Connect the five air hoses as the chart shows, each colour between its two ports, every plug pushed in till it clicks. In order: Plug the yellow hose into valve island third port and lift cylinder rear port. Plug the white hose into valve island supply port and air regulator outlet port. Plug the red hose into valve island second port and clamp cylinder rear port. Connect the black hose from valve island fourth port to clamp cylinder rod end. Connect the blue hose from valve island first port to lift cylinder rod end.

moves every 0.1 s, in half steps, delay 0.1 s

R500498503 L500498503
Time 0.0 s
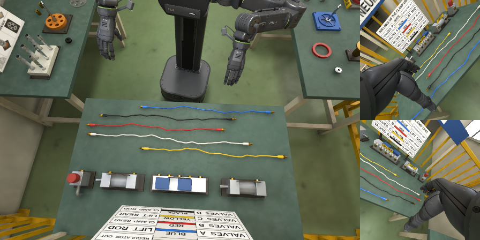C570 R436649382500600500475500403081t513490603i518589604m503589605r489590602l476588586e397623463 L552674368500600500525500597081t513510603i518411604m503410605r489410602l476412586e620652429

R500496503 L500496503
R500488503e501490498 L500488503e498490499
R500476503e501478498 L499476502e498476499
R500462503e500464497 L499462502e498462499
R499450504e500452497 L497450503e498452496
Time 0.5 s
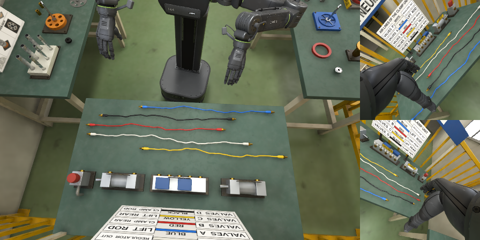C570 R436648382500600500475500403081t513490603i518589604m503589605r489590602l476588586e397622463 L553672368500600500525500597081t513510603i518411604m503410605r489410602l476412586e620650429

R497438503e501444498 L499438504e498444496
R497432503e504440498 L499430504e497440495
R499434502e504442498 L500432503e498442496
R500442503e503446497 L500440503e497444497
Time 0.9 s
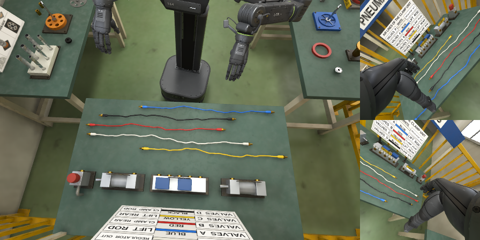C570 R436637382500600500475500403081t513490603i518589604m503589605r489590602l476588586e397611463 L552662368500600500525500597081t513510603i518411604m503410605r489410602l476412586e620640429

R500444503e501448498 L499444502e498446499
R500448503e501450498 L499448502e498448499
R500452503e500452497 L499452502e498452499
R500450503e500450497 L500448503e498450499
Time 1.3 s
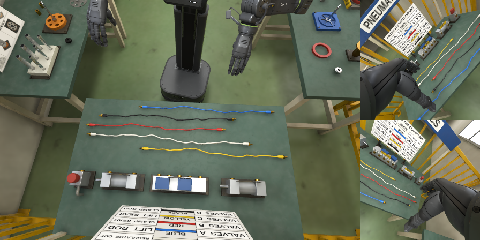C570 R436628382500600500475500403081t513490603i518589604m503589605r489590602l476588586e397603463 L552653368500600500525500597081t513510603i518411604m503410605r489410602l476412586e620631429

R499444502e500446497 L500444503e498448499
R497440503e501444498 L500442503e498444499
R499444504e501446498 L500444503e498446499
R499448504e501448498 L499448504e498448499
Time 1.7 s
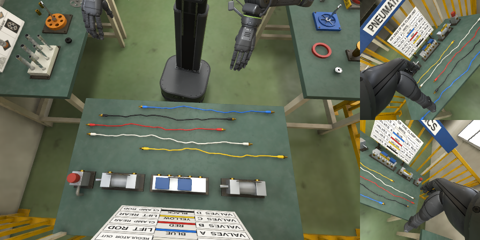C570 R436621382500600500475500403081t513490603i518589604m503589605r489590602l476588586e397596463 L552645368500600500525500597081t513510603i518411604m503410605r489410602l476412586e620625429

R500448503e501448498 L499446504e498448499
R499450502e500450497 L499448502e498448499
R500446503e500448497 L499446502e498446499
R499446504e500446497 L499446502e498446499
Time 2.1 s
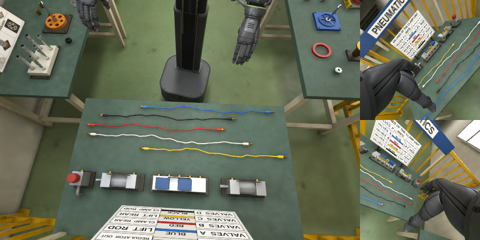C570 R436612382500600500475500403081t513490603i518589604m503589605r489590602l476588586e397586463 L552636368500600500525500597081t513510603i518411604m503410605r489410602l476412586e620614429

R499442504e501444498 L500444503e498444499
R499444504e501446498 L499444504e498446499
R500446503e501448498 L499446504e498448499
R500452503e500450497 L499452504e498450499
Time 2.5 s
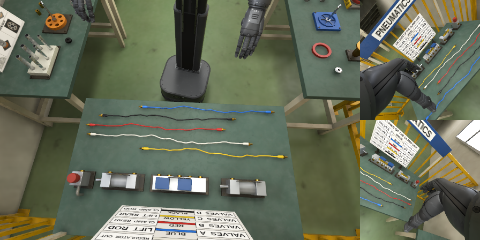C570 R436604382500600500475500403081t513490603i518589604m503589605r489590602l476588586e397579463 L552628368500600500525500597081t513510603i518411604m503410605r489410602l476412586e620607429

R499462502e497456497 L499460502e500454500
R499476502e497470497 L499474502e500468500
hold
hold
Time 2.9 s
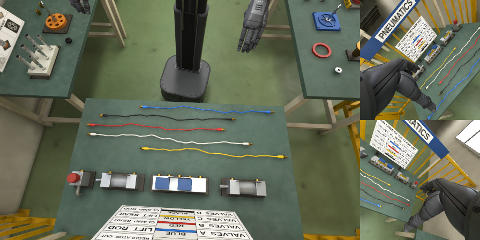C570 R436597382500600500475500403081t513490603i518589604m503589605r489590602l476588586e397572463 L552622368500600500525500597081t513510603i518411604m503410605r489410602l476412586e620600429

L500496503
R499496504
hold
hold
hold
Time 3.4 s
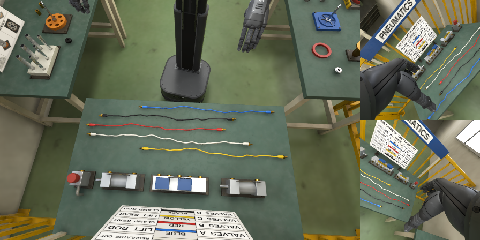C570 R436597382500600500475500403081t513490603i518589604m503589605r489590602l476588586e397571463 L553621368500600500525500597081t513510603i518411604m503410605r489410602l476412586e620599429

B503500501
B508500503
B514500506
B520500508
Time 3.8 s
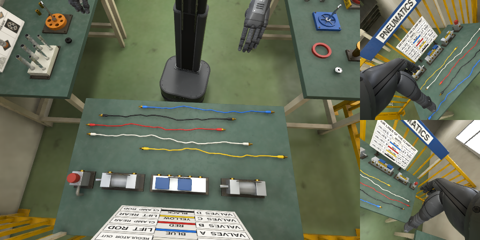C570 R437596379500600500475500403081t513490603i518589604m503589605r489590602l476588586e396571459 L553621366500600500524500597081t513510603i518411604m503410605r489410602l476412586e620599427

B526500510
B531499511
B536499513
B540500515
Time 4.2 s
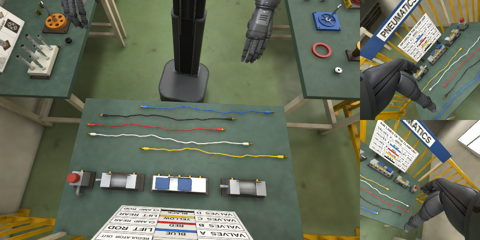C570 R437597363500600500479500402081t513490603i518589604m503589605r489590602l476588586e394571442 L554621354500600500521500598081t513510603i518411604m503410605r489410602l476412586e619599418

B544500517
B548500518
B551500519
B553500520
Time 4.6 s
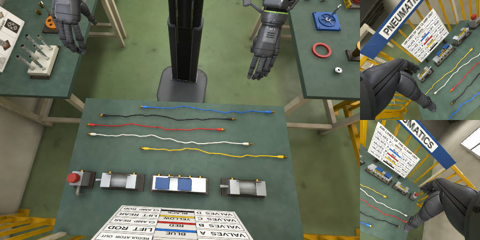C570 R440597339500600500484500401081t513490603i518589604m503589605r489590602l476588586e393571416 L557621337500600500516500599081t513510603i518411604m503410605r489410602l476412586e619599404

B555500521
B556500522
B556500522
B556500521
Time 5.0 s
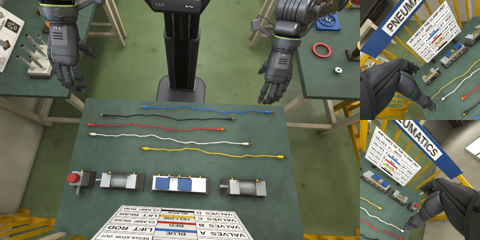C570 R444597315500600500490500401081t513490603i518589604m503589605r489590602l476588586e393571393 L561621319500600500510500600081t513510603i518411604m503410605r489410602l476412586e619599392

B556500521
B555500521
B552500520
B550500519
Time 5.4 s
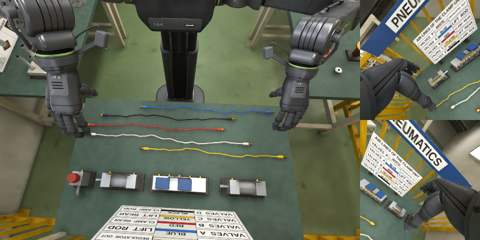C570 R451597287500600500496500400081t513490603i518589604m503589605r489590602l476588586e394571362 L567621299500600500504500600081t513510603i518411604m503410605r489410602l476412586e620599376

B547500518
B543500516
B538500514
B534500513
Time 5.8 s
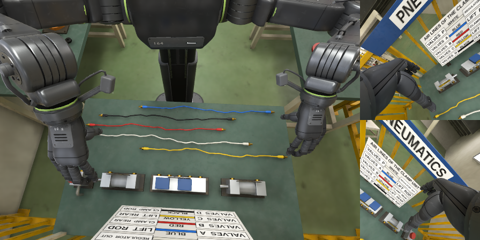C570 R457597265500600500502500400081t513490603i518589604m503589605r489590602l476588586e397571336 L573621283500600500498500600081t513510603i518411604m503410605r489410602l476412586e622599362

B529500511
B524500509
B519500507
B513500505
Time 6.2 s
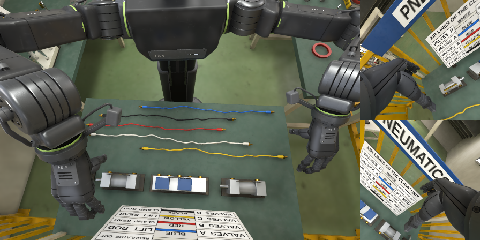C570 R462597252500600500505500400081t513490603i518589604m503589605r489590602l476588586e399571319 L577621273500600500495500600081t513510603i518411604m503410605r489410602l476412586e623599353

B506500503
hold
hold
hold
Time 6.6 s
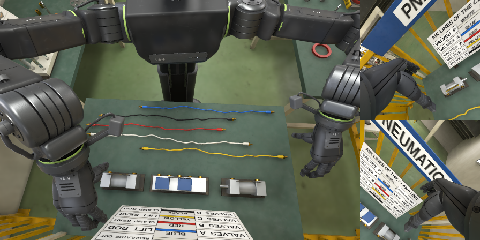C570 R463597249500600500505500400081t513490603i518589604m503589605r489590602l476588586e400571315 L578621272500600500494500600081t513510603i518411604m503410605r489410602l476412586e624599351

hold
hold
hold
hold
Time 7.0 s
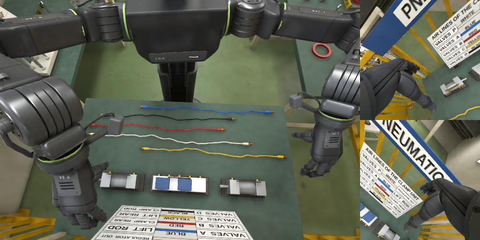C570 R463597249500600500505500400081t513490603i518589604m503589605r489590602l476588586e401571315 L578621271500600500495500600081t513510603i518411604m503410605r489410602l476412586e624599351

hold
R498498506
Li499500500m500506500r500501500
Li498500500m500528495r500517501l501507503
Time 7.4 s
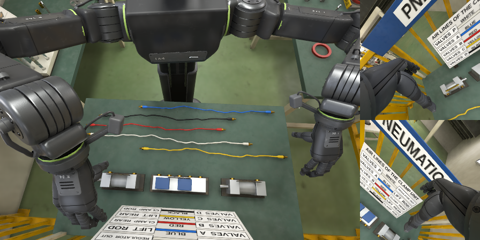C570 R463597250500600500505500400081t513490603i518589604m503589605r489590602l476588586e400571315 L578621272500600500494500600081t513510603i518411604m503411605r489410602l476412586e624599351

Li496500500m501547477r501544490l503531505
Li496500500m502543464r502553464l506551489
Lm503524467r502537456l505546464
Lr501513466l505523461
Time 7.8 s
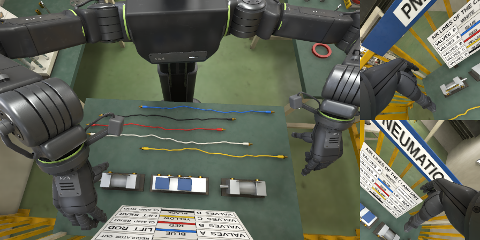C570 R463597249500600500505500400081t513490603i518589604m503589605r489590602l476588586e400571315 L578621272500600500494500600062t513510603i514411604m505460577r491462580l479456585e624599351

Lm500502493
Lm500501495r500500496l500500494
Lm500500496r500500498l500500498
Ri499500500m500494500r500499500
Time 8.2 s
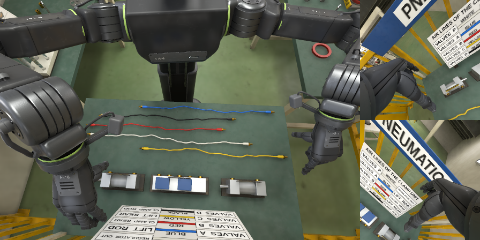C570 R463597249500600500505500400081t513490603i518589604m503589605r489590602l476588586e400571315 L578621272500600500494500600060t513511603i513412604m505464564r491467557l482468552e624599351

Ri497500500m500472495r500483501l501493503
Ri496500500m501453477r501456489l503469505 Ll500500499
Ri496500500m502457464r502447464l506449488
Rm502476467r502464455l505454464
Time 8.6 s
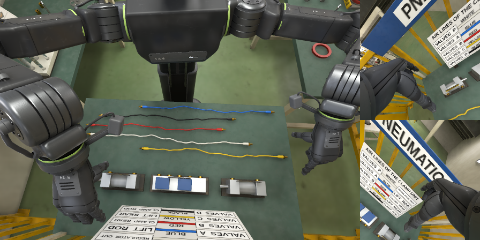C570 R463597249500600500505500400064t513490603i514589604m504544584r490546591l477555590e400571315 L578621272500600500494500600060t513511603i513412604m505463562r491467556l482468551e624599351

Rm501493481r501487468l505477461
Rm500498493l501497476
Rm500499495r500500498l500500494
R499504504t500502501i500497501r500500497l500500497 L500502503t500497501i500503501
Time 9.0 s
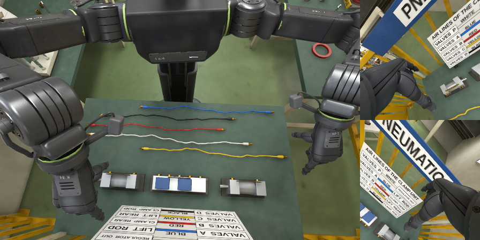C570 R463597249500600500505500400060t513489603i513588604m505537566r491533559l482533552e400571315 L578621272500600500494500600060t513511603i513412604m505463562r491467556l482468550e624599351

R497528513t500508501i500492499l500500498e494498508 L511522506t500492501i500508499
R496560525499502502500t500510498i500488493e485492519 L524544509500502497500t500490498i500512493
R490590538t500512494i500488489e479488529 L537572515t500489493i500512489
R487610548500504503500i500490488e476494527 L547588518500504497500t500489488i500510488
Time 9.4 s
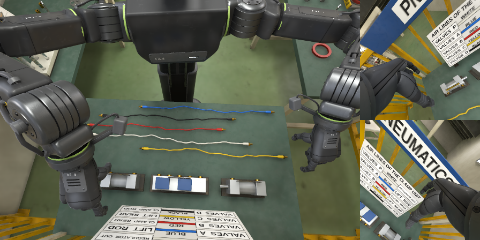C570 R463603251499600500505500400047t512497603i513575601m505536563r491533556l482533550e399571316 L580625272501600500495500600045t513501604i513424601m505463562r491467556l482468550e624600353

R487620554i501490492e475510518 L552600519t500490488i500510492
R488624557502504504500i501490496e477524507 L553602520500504497500t501488492i501510496
R488626557t499495490i501491499e478536498 L555604521t501489496i501509499
R488628557500504503500t499500488i500495500e479542494 L558602521499502494500t501490499i501505500
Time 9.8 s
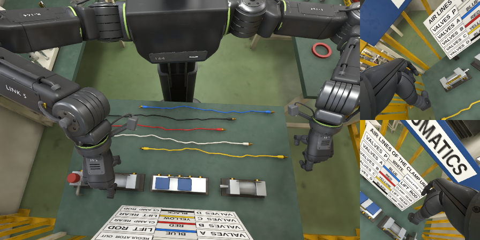C570 R461624260497600500503500400031t513506600i514561591m505536563r491533556l482533550e394573320 L590644275502600500497500600022t514486591i514438591m505463562r491467556l482468550e627605364

R488628557t500508491i501495500e485544490 L558600521499502494500t501492500i501505500
R486628558500504503500t500511494 L556598522499504494500t500498500i500502499r500500499
R488626557t500510497i500497500 L556598522t500495498i502509496m500500498r500500498l501499498
R489626555502502504500t501510499 L559600522500504497500t500502500i500502501m499500500r500499500l500499500
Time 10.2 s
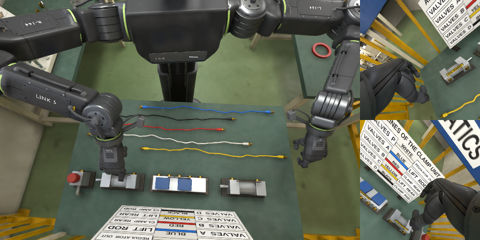C570 R459643268496600500501500400020t513514591i515557591m505536563r491533556l482533550e392578319 L598658278504600500499500600014t514479590i514443591m505463562r491467556l482468550e627606369

R491628552500502503500t500501499i500497499r500501499 L558602521500504497500t500499500i500499501m500500501
R491628552500504503500t501507498i502489496m500500498r500500498l500500498 L559600519501502496500t501492498i501507499m500500499r500500499l500500499
R490630551500504503500t500501500i500500501m500501500r500500499l500501500 L557600518499502494500t500499501i500499501m500500501r500501500l500501500
R487628554500504503500t501502501l500500501 L557602518499502494500t500496499i500504499m500500499r500500499l501500500
